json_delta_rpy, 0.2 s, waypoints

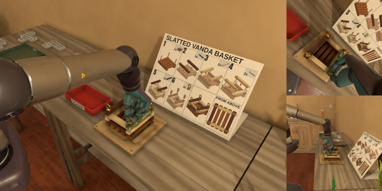R 492 -105 115, -41 -19 -89, 86 25 -45, 3, tips 15 37 123, 24 55 126, 6 56 123, -10 42 56, -22 42 51. Base. Camera 189 -617 672, 46 65 -61, 81 -58 -1

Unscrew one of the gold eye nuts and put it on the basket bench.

{"arm": {"position": {"x": -1.4, "y": -0.9, "z": -0.6}, "rotation": {"roll": 0.0, "pitch": 0.0, "yaw": 36.5}, "grip": 0.00, "thumb": {"thumb_x": 1.6, "thumb_y": 13.6, "thumb_z": -4.8}, "index": {"index_x": -2.3, "index_y": -9.1, "index_z": -3.5}, "middle": {"middle_x": -0.3, "middle_y": -2.3, "middle_z": -0.9}, "ring": {"ring_x": 0.0, "ring_y": -0.1, "ring_z": 0.0}, "little": {"little_x": 0.7, "little_y": -0.9, "little_z": 0.7}}, "base": {"forward": 0.2, "left": -0.1, "turn_left": 0.0}}
